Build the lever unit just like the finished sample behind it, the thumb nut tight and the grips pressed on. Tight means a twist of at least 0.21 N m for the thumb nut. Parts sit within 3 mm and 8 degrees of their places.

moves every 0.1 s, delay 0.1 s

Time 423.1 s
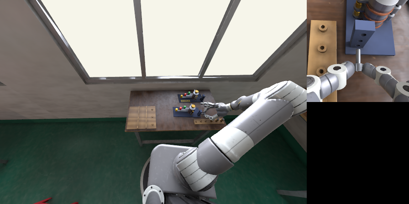C554 R617702359442580516508486599010t500483675i530595676m500516677r470595676e613573299

R499505500
R499502500500500500500
hold
hold
R499500500
hold
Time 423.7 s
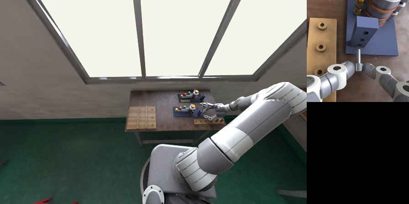C554 R617704359442580516508486599010t500483675i530595676m500516677r470595676e614574300

R498500501
R497500501
R497500500
R497500500
R497500500
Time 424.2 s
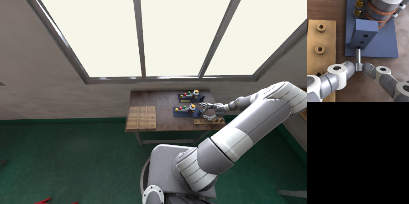C554 R616704359442580516508486599010t500483675i530595676m500516677r470595676e613573300

R496500500
R496499500
R495500501
hold
R495500500
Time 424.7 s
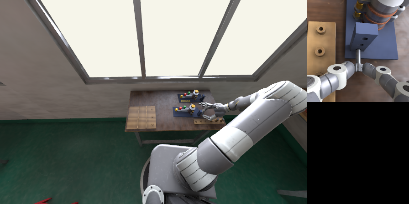C554 R615704359442580516508486599009t500483675i530595676m500516677r470595676e613573300

hold
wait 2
R496501500
hold
R498501500
R499501500
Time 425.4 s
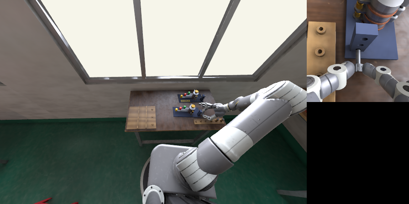C554 R615704359442580516508486599009t500483675i530595676m500516677r470595676e613573300

R500501500
R501500500
hold
R501499500
hold
